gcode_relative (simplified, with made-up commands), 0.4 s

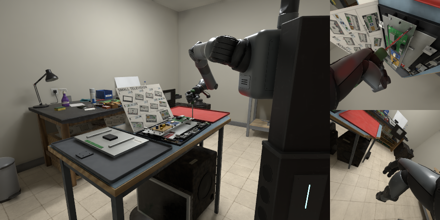R 468 -517 183, 0 0 -100, 84 54 0, 63, tips 16 7 123, 27 86 125, 6 86 125, -16 86 121. L 488 295 167, -96 16 -23, -24 -89 38, 0, tips 23 -35 94, 25 -41 67, 6 -38 65, -13 -36 58. Base. Camera -683 453 370, 98 1 -22, 1 -100 -1

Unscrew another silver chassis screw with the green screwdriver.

T1 G91 G1 X0.0 Y0.0 Z0.0 A0.0 B0.0 C0.0 S62.0
T2 G91 G1 X-2.0 Y-17.0 Z0.6 A0.0 B0.3 C14.3 S0.0
T2 M100 (middle) 0.0 -2.0 1.8
T2 M100 (ring) 0.3 -3.2 1.6
